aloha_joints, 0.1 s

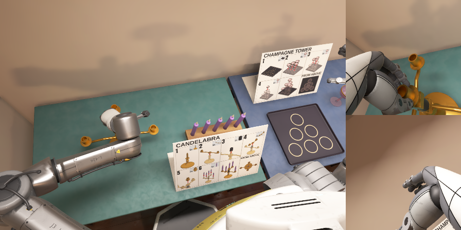R joints -17 36 79 117 -83 62 -138, 316 -593 558, 86 51 -11, 51 -80 30, 104, tips 9 -10 133, 25 112 135, 7 113 135, -11 113 131. L joints 76 52 -89 127 41 -88 114, 597 126 255, 0 0 -100, -96 -28 0, 22, tips 15 -30 134, 25 -68 135, 7 -69 135, -11 -44 68. Torso joints 858. Base. Camera 185 170 1123, 36 -28 -89, -50 -86 7
[1.328, 0.905, -1.558, 2.214, 0.717, -1.534, 1.994, 0.21, 0.015, -0.030, 0.134, 0.025, -0.068, 0.135, 0.007, -0.069, 0.135, -0.011, -0.044, 0.068, -0.300, 0.636, 1.388, 2.034, -1.457, 1.076, -2.407, 1.00, 0.009, -0.010, 0.133, 0.025, 0.112, 0.135, 0.007, 0.113, 0.135, -0.011, 0.113, 0.131, 0.858, 0.000, 0.000, 0.000]

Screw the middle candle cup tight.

[1.312, 1.042, -1.590, 2.222, 0.640, -1.121, 1.547, 0.07, 0.016, -0.042, 0.131, 0.025, -0.064, 0.134, 0.006, -0.063, 0.133, -0.011, -0.044, 0.066, -0.298, 0.634, 1.385, 2.031, -1.458, 1.076, -2.410, 1.00, 0.009, -0.010, 0.133, 0.025, 0.112, 0.135, 0.007, 0.113, 0.135, -0.011, 0.113, 0.131, 0.859, 0.000, 0.000, 0.000]
